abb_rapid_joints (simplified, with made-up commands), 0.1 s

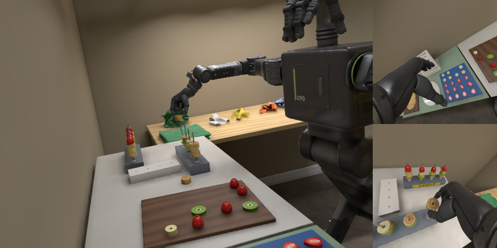R joints 87 113 -85 118 -108 52 -116, 343 -540 193, 27 26 -93, 71 -71 0, 19, tips 15 24 124, 15 69 125, 7 45 62, -10 42 56, -22 42 51. L joints 118 62 -56 104 91 -115 40, 360 327 485, 0 0 -100, -100 1 0, 96, tips 15 12 123, 21 -106 124, 4 -106 125, -13 -107 122, -28 -104 102. Torso joints 336. Base. Camera 785 761 480, -33 -91 -23, -92 37 -13
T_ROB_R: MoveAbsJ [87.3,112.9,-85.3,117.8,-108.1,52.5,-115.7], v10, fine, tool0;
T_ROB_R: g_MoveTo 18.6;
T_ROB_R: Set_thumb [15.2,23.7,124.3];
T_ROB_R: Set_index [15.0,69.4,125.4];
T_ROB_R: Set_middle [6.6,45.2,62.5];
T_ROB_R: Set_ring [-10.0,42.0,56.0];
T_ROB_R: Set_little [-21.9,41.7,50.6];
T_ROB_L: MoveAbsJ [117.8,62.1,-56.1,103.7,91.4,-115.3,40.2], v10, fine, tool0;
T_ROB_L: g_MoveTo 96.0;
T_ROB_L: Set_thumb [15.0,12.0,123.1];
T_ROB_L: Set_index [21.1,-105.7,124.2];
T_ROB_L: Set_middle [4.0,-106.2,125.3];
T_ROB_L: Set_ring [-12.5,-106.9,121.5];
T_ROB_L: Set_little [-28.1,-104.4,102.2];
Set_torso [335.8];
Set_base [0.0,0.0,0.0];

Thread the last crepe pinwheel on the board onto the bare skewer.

T_ROB_R: MoveAbsJ [87.0,112.9,-85.9,117.7,-108.5,51.7,-115.4], v30, fine, tool0;
T_ROB_R: g_MoveTo 3.3;
T_ROB_R: Set_thumb [16.1,34.9,122.1];
T_ROB_R: Set_index [16.4,59.2,122.9];
T_ROB_R: Set_middle [6.6,44.8,62.9];
T_ROB_R: Set_ring [-10.5,41.6,56.7];
T_ROB_R: Set_little [-21.3,41.2,50.8];
Set_base [-0.2,-0.1,0.0];
